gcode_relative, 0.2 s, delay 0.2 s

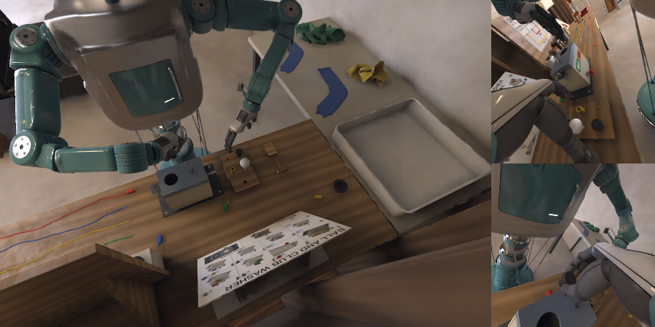R 370 -5 227, -19 -1 -98, -59 80 11, 23, tips 15 28 124, 24 66 125, 7 66 125. L 339 249 139, 0 0 -100, -50 87 0, 96, tips 15 22 117, 21 -115 119, 4 -116 120. Base. Camera 852 53 863, -47 21 -86, 40 92 0

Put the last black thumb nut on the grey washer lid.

T1 G91 G1 X11.9 Y-23.2 Z-2.1 A0.3 B-2.5 C7.8 S7.8
